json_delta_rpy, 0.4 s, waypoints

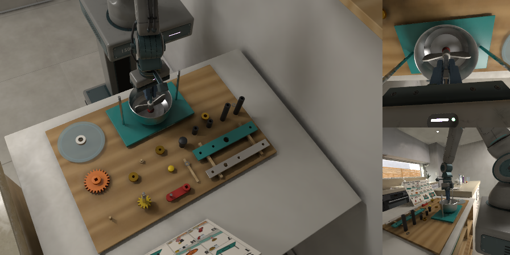R 401 -82 130, 1 0 -100, 5 -100 0, 11. Base. Camera 927 -333 954, -38 33 -87, 50 86 11

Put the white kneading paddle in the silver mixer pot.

{"arm": {"position": {"x": 0.0, "y": 0.2, "z": -8.8}, "grip": 0.00}}
